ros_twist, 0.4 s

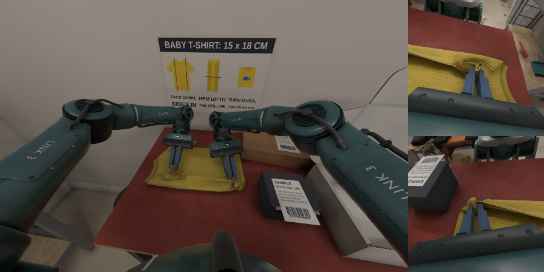R 402 -49 33, -77 -27 -57, -33 94 0, 9. L 421 158 32, -81 5 -59, 6 100 0, 8. Base. Head 7 38. Camera 115 10 420, 78 9 -61, 12 -99 0

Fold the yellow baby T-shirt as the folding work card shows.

right_twist: {linear: {x: 0.023, y: 0.003, z: -0.003}, angular: {x: 0.00, y: 0.01, z: -0.01}}
right_gripper: {position: 0.034}
left_twist: {linear: {x: 0.024, y: 0.002, z: -0.004}, angular: {x: 0.00, y: 0.01, z: 0.00}}
left_gripper: {position: 0.034}
cmd_vel: {linear: {x: 0.000, y: 0.000}, angular: {z: 0.000}}
head: {pan: 0.00, tilt: 0.00}
